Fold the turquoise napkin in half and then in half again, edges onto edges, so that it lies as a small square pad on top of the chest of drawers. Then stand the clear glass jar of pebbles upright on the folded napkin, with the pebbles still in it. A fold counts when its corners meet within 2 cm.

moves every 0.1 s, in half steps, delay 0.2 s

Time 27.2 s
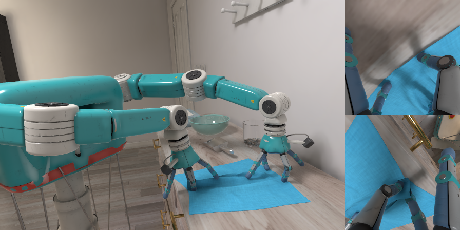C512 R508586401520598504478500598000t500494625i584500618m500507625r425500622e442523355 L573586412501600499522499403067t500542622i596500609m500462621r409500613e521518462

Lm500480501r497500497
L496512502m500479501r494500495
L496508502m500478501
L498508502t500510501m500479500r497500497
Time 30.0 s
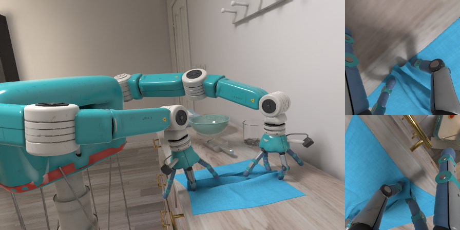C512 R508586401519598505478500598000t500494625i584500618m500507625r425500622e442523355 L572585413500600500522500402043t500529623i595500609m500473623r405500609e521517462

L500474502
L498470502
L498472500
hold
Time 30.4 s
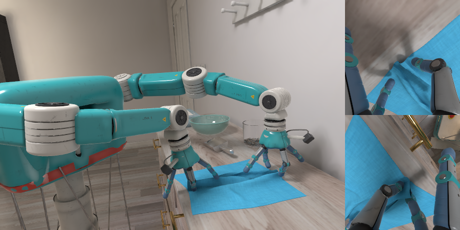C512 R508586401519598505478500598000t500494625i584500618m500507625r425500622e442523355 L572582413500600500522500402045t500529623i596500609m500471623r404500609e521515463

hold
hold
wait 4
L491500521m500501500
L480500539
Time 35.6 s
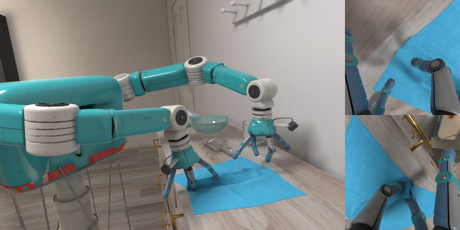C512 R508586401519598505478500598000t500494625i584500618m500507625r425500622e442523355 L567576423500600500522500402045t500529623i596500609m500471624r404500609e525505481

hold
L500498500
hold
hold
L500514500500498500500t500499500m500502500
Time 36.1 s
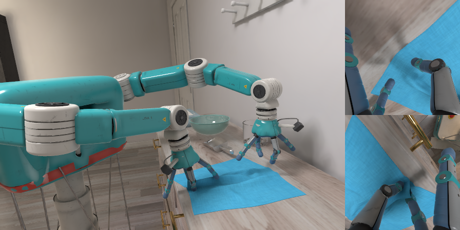C512 R508586401519598505478500598000t500494625i584500618m500507625r425500622e442523355 L569576420500600500522500402045t500529623i596500609m500471624r404500609e524507475

L500530500500494500500t500495499i499500501m500508498r500500501
L498536500500494500500t500497500i501500500m500503500r499500500
L498532500500494500500t500495498i499500501m500508497r501500501
L500524500500494498500t500501500i500500499m500499500r500500499
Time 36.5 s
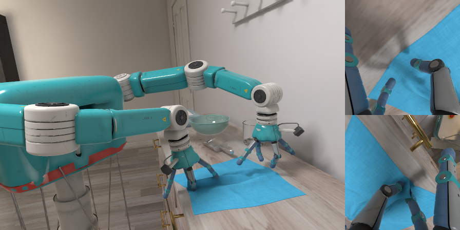C512 R508586401519598505478500598000t500494625i584500618m500507625r425500622e442523355 L569580419500600500525500403038t500526623i596500609m500475623r404500608e524509474

L500514502500494498500r500500499
L498506502t500502501i502500498r499500499
Li502500498m500498501
Li502500498
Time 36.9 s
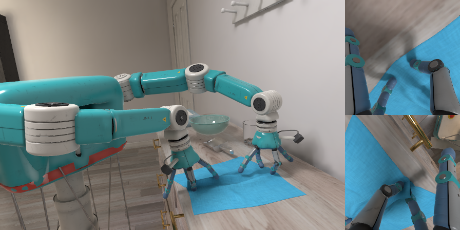C512 R508586401519598505478500598000t500494625i584500618m500507625r425500622e442523355 L569585419500600500529500404037t500526623i593500611m500475622r405500609e525512474

hold
Li502500498
L500502500i504500496
L500504500
L500506500
L498508502
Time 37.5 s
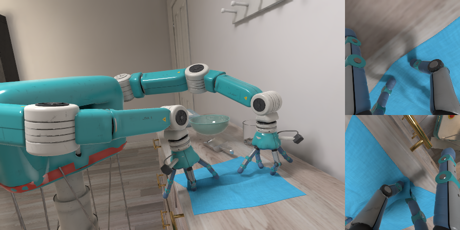C512 R508586401519598505478500598000t500494625i584500618m500507625r425500622e442523355 L569586419501600500529500404039t500526623i592500612m500474623r404500608e525513474

L498508502
hold
hold
Lt500493500m500508500
Lt500489500m500511500
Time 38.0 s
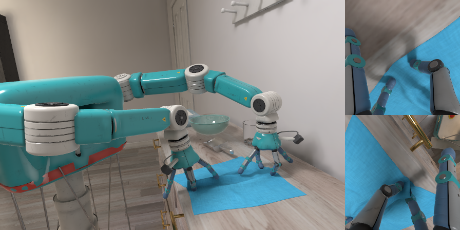C512 R508586401520598505478500598000t500494625i584500618m500507625r425500622e442523355 L569586419501600500529499404038t500526623i592500612m500474623r404500608e525513474

Lt500498499m500503499
Lt500494497i502500498m500510496r503500503
Lt500489495i499500501m500517492r505500504
Lt500488495i497500503m500518492r505500504
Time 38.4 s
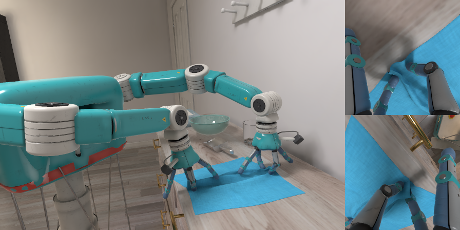C512 R508586401520598505478500598000t500494625i584500618m500507625r425500622e442523355 L569586419501600500529499404023t500518622i592500612m500482622r404500608e525513474

L500504502t500493497i496500503m500511494r505500504
L500502502t500496499i496500503m500506498r505500504
L498504502i496500503r505500504
Lr506500504
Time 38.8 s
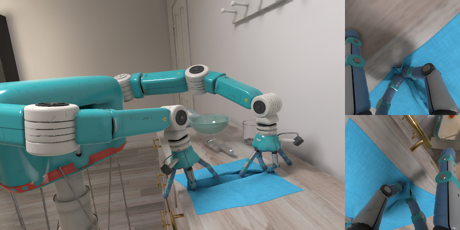C512 R508586401520598505478500598000t500494625i584500618m500507625r425500622e442523355 L569587419501600500529500404000t500508617i588500615m500496616r409500613e525514474

L498506502t500495498m500507497r506500504
Lt500495499m500505499r505500503
L498508502t500493498m500507497r505500503
Lm500508496
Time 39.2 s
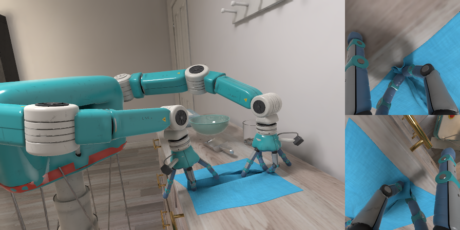C512 R508586401520598505478500598000t500494625i584500618m500507625r425500622e442523355 L569587419501600500529499404000t500508619i585500617m500496617r416500618e525513474

Lt500492497m500509496r503500502
hold
Lm500510495r502500501
Lm500511494r501500500
hold
Lr501500501
Lr503500501
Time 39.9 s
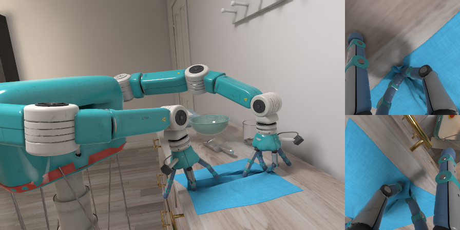C512 R508586401520598505478500598000t500494625i584500618m500507625r425500622e442523355 L569586419501600499529499404000t500507620i585500618m500496618r420500620e525513474

L498506504r502500501
L498498504r501500500
L500490502r502500501
L500484502t500492496r502500501
L500480500r502500501
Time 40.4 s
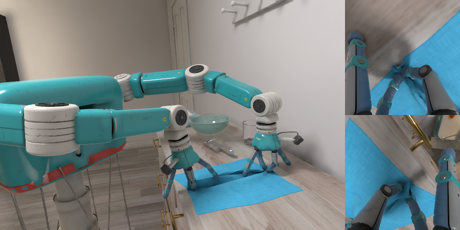C512 R508586401520598505478500598000t500494625i584500618m500507625r425500622e442523355 L569586419500600500529500404000t500507620i585500618m500496619r421500621e525513474

L498478500m500511493
L498478500t500492495
L500480500r501500500
L500484500m500512493
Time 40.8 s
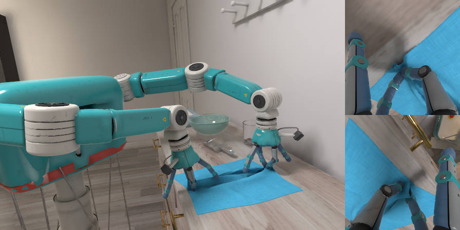C512 R508586401519598505478500598000t500494625i584500618m500507625r425500622e442523355 L569582419501600500529500404000t500506620i585500618m500496619r423500621e525511474

Lr501500500
hold
Lt500491495
hold
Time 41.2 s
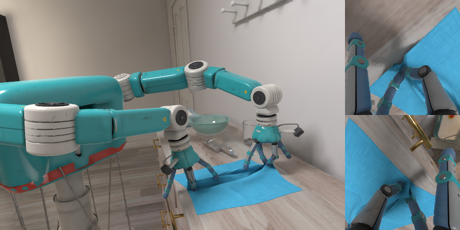C512 R508586401519598505478500598000t500494625i584500618m500507625r425500622e442523355 L569580419501600500529500404000t500507621i585500618m500496620r425500622e525510475

L500502502t500493496i501500499m500509494r498500499
L500510502t500504499i504500497m500497499r491500495
L498514500t500516502i507500495m500483503r486500492
L498510500t500519503i508500494m500478504r484500490
L500506500t500515502m500481503r487500491
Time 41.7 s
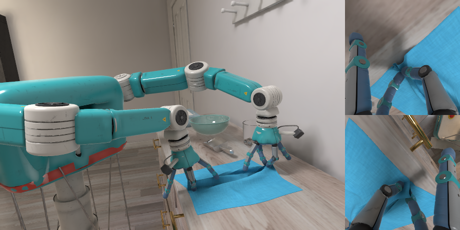C512 R508586401519598505478500598000t500494625i584500618m500507625r425500622e442523355 L569582420500600500529500404000t500509620i585500617m500495619r420500619e525510474

hold
L498498500i503500497
L498494502i503500497
L500488502499500508500i504500497r499500499
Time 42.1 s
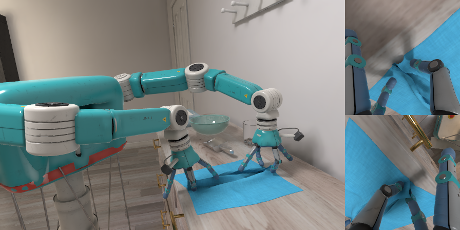C512 R508586401519598505478500598000t500494625i584500618m500507625r425500622e442523355 L569583419500600500529500404038t500526623i591500613m500474623r405500610e525512474

L502478502493500520500i504500497
L500474502491500523500i503500497
L500472502i503500497
L498476500500500504500i504500497
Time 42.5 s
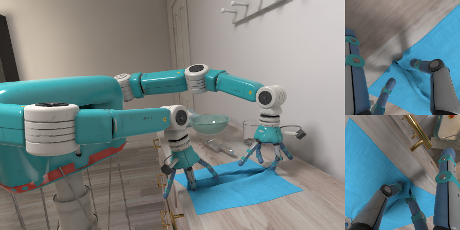C512 R508586401519598505478500598000t500494625i584500618m500507625r425500622e442523355 L569580420491600497529500404040t500527623i593500612m500473623r404500609e524513473

hold
L500496500
hold
hold
